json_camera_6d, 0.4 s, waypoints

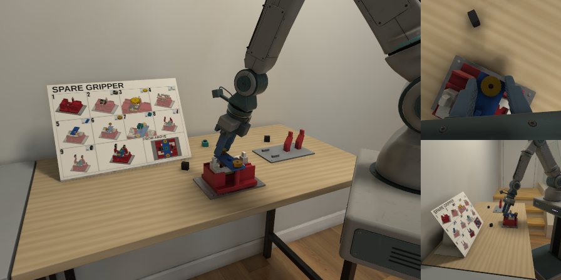R 37 27 858, -31 80 52, 57 -28 77, 37. Base. Camera 415, 1 -94 -34
{"arm": {"position": [0.037, 0.027, 0.858], "rotation": [-0.759, -0.537, 0.368, 0.572, -0.280, 0.771], "gripper": 0.037}, "base": [0.000, 0.000, 0.000]}

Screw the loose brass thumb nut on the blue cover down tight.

{"arm": {"position": [0.035, 0.029, 0.860], "rotation": [-0.848, -0.359, 0.390, 0.503, -0.312, 0.806], "gripper": 0.037}, "base": [0.000, 0.000, 0.000]}
